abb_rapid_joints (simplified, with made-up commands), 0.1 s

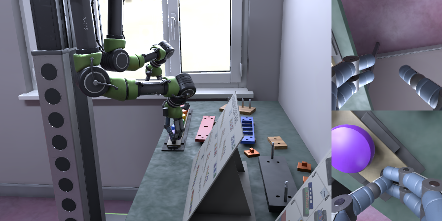R joints -32 -6 91 38 -98 73, 311 1 45, 0 0 -100, 76 -65 0, 0, tips 0 -2 143, 12 4 145, -12 4 145. L joints 58 -16 113 -40 -106 -81, 156 475 117, 0 0 -100, -97 26 0, 30, tips 0 24 145, 12 -23 147, -12 -23 146. Torso joints 708. Base. Camera 483 -1282 557, -15 94 -29, 99 14 -5
T_ROB_R: MoveAbsJ [-31.5,-6.2,91.4,38.3,-97.9,72.8], v10, fine, tool0;
T_ROB_R: g_MoveTo 0.0;
T_ROB_R: Set_thumb [0.0,-1.7,143.2];
T_ROB_R: Set_index [11.5,4.4,145.2];
T_ROB_R: Set_middle [-11.5,4.4,145.4];
T_ROB_L: MoveAbsJ [58.3,-16.3,112.6,-39.8,-105.5,-81.0], v10, fine, tool0;
T_ROB_L: g_MoveTo 30.1;
T_ROB_L: Set_thumb [0.0,24.2,145.4];
T_ROB_L: Set_index [11.5,-22.9,146.7];
T_ROB_L: Set_middle [-11.5,-23.1,146.4];
Set_torso [708.3];
Set_base [0.0,0.0,0.0];

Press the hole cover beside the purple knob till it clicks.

T_ROB_R: MoveAbsJ [-31.4,-6.4,93.2,38.1,-99.0,73.7], v80, fine, tool0;
T_ROB_R: Set_thumb [0.0,-3.7,142.7];
T_ROB_R: Set_index [11.5,6.0,144.2];
T_ROB_R: Set_middle [-11.5,5.9,144.4];
T_ROB_L: MoveAbsJ [58.2,-16.3,112.7,-39.8,-105.6,-81.0], v10, fine, tool0;
T_ROB_L: Set_thumb [0.0,24.3,145.4];
T_ROB_L: Set_index [11.5,-23.1,146.1];
T_ROB_L: Set_middle [-11.5,-23.2,146.3];
